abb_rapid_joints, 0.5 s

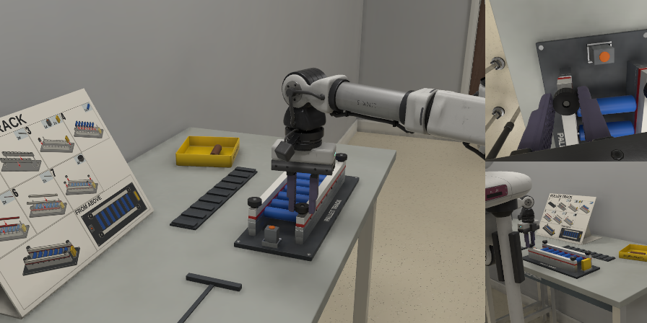R joints -71 106 82 116 72 90 -118, 659 79 905, 0 0 -100, 95 -31 0, 27. Torso joints 530. Base. Camera 811 1077 1354, -4 -94 -34, -100 4 -1
MoveAbsJ [-71.1,106.3,81.6,115.9,71.7,90.2,-117.8], vmax, fine, tool0;
g_MoveTo 26.7;
Set_torso [530.1];
Set_base [0.0,0.0,0.0];

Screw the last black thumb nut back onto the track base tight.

MoveAbsJ [-70.0,99.3,77.3,116.3,76.1,97.0,-49.7], vmax, fine, tool0;
g_MoveTo 16.8;
Set_base [-0.1,0.1,0.0];
